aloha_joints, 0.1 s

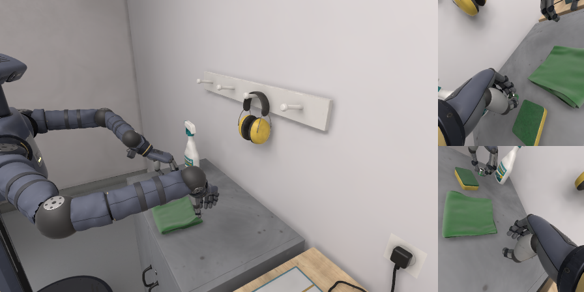R joints 73 68 -66 67 114 -70 -56, 580 -465 113, 5 5 -100, 66 74 7, 30, tips 15 24 125, 21 69 126, 4 70 126, -13 70 122, -28 71 109. L joints 86 -1 -92 83 44 -64 67, 568 -179 97, 15 -7 -99, -87 45 -17, 16, tips 15 -31 124, 22 -60 125, 4 -63 125, -12 -57 122, -28 -58 110. Torso joints 710. Camera 278 -1098 645, 47 79 -39, 86 -51 0
[1.507, -0.010, -1.614, 1.447, 0.769, -1.119, 1.176, 0.16, 0.015, -0.031, 0.124, 0.022, -0.060, 0.125, 0.004, -0.063, 0.125, -0.012, -0.057, 0.122, -0.028, -0.058, 0.110, 1.273, 1.193, -1.153, 1.165, 1.992, -1.220, -0.979, 0.32, 0.015, 0.024, 0.125, 0.021, 0.069, 0.126, 0.004, 0.070, 0.126, -0.013, 0.070, 0.122, -0.028, 0.071, 0.109, 0.710]

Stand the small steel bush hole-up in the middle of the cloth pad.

[1.496, -0.065, -1.604, 1.372, 0.834, -1.004, 1.007, 0.01, 0.015, -0.043, 0.120, 0.021, -0.055, 0.123, 0.004, -0.056, 0.122, -0.012, -0.057, 0.122, -0.028, -0.058, 0.110, 1.274, 1.193, -1.153, 1.166, 1.992, -1.221, -0.979, 0.32, 0.016, 0.023, 0.124, 0.021, 0.070, 0.126, 0.004, 0.069, 0.126, -0.012, 0.070, 0.122, -0.028, 0.072, 0.109, 0.710]
